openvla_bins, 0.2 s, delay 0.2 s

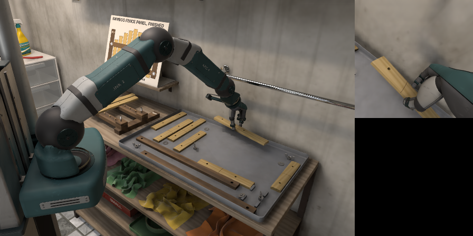R 258 34 1207, 4 91 42, 74 -31 60, 18, tips 15 23 124, 15 69 126, 6 44 65. Base. Camera 650, 0 -89 -46

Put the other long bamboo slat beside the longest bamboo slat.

104 123 111 127 125 125 7 128 128 128 128 128 128 128 129 128 128 128 128
